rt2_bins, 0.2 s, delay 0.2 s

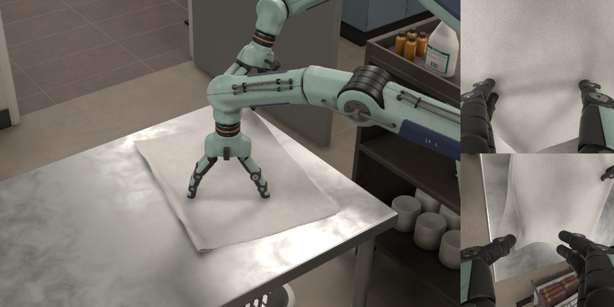R 767 -363 80, 30 31 -90, 64 64 43, 80, tips 0 -52 176, 15 50 178, -15 50 178. L 745 -33 21, 0 0 -100, -100 -9 0, 152, tips 0 92 177, 15 -91 178, -15 -91 178. Camera 483 1478 1191, 14 -81 -57, -99 -17 0

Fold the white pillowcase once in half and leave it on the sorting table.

0 124 126 122 128 128 128 121 128 128 128 128 128 128 128 128 128 128 128 128 128 128 128 0 128 128 128 128 128 128 128 128 128
